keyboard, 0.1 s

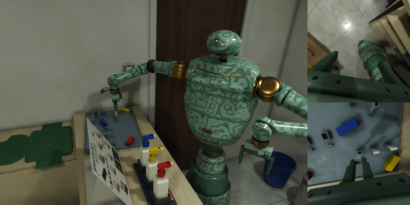R -259 733 1456, 0 100 0, -25 0 97, 18. L 468 703 827, 0 100 0, -82 0 58, 110. Base. Camera 1694, 1 42 91, 100 -1 0

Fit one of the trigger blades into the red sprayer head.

R> d6 r5 s13 x18
